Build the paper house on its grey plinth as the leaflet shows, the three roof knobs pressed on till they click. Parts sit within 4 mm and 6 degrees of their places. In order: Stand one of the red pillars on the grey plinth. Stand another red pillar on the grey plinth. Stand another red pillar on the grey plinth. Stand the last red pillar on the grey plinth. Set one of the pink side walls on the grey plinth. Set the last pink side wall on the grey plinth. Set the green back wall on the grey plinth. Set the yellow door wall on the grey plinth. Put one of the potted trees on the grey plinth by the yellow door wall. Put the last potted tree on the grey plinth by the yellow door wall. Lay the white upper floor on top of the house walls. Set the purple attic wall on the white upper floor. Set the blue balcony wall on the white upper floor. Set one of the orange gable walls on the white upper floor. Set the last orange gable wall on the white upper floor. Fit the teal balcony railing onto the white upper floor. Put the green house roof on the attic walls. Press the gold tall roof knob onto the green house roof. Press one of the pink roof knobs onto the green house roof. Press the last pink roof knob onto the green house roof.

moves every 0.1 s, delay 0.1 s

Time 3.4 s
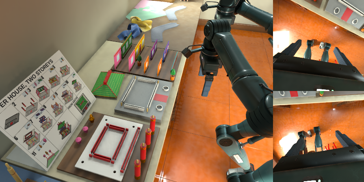C541 R591616473503600505512495599110e623595529 L558629409496600497516504599110e577592335

hold
B503499499
B511498496
B523496492
B536493489
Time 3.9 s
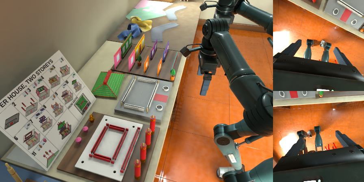C541 R590616475503600505513495599110e622595529 L556629410496600497517504599110e575592336

B546491486
B554490483
B559488480
B563487479
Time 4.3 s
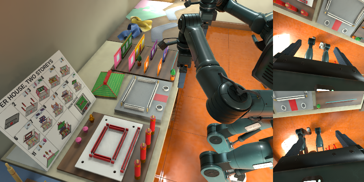C541 R573616485503600505518495598110e610595537 L536629422496600497521504598110e555592346

B566487478
B566487479
B563487480
B558488481
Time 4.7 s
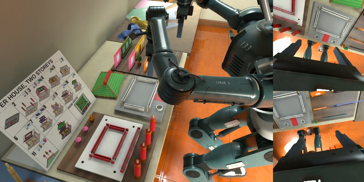C541 R551617500504600504524495597110e592595550 L511629440496600497527504596110e525592363

B551490483
B543492485
B533493489
B522495493
